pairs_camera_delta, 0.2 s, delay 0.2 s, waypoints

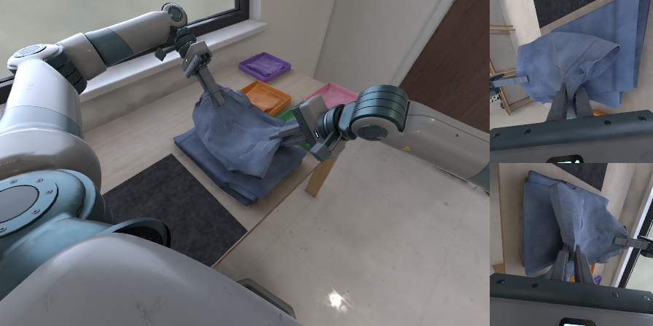R 88 -64 553, -49 6 87, -51 -83 -23, 12. L -83 -195 659, 49 83 26, -51 3 86, 15. Base. Head 32 52. Camera 553, 0 -62 -79

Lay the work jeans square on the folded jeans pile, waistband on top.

R: position x=+0 y=+0 z=-1 rotation rx=+0.1 ry=+0.0 rz=+0.6 grip=-6 | L: position x=-1 y=-1 z=-1 rotation rx=+0.2 ry=+0.4 rz=+0.0 grip=-7 | base forward=+0 left=+0 turn_left=-0.9
